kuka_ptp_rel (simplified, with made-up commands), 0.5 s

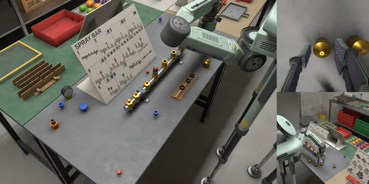R joints -42 109 75 138 -114 -85 -157, 485 -163 41, 0 0 -100, -86 51 0, 46. Torso joints 616. Base. Camera 177 935 830, 37 -55 -75, -83 -56 0

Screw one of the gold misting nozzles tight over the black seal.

PTP_REL {A1 0.32, A2 -0.56, A3 1.80, A4 0.65, A5 1.65, A6 0.91, A7 -0.49}
GRIP(24.2)
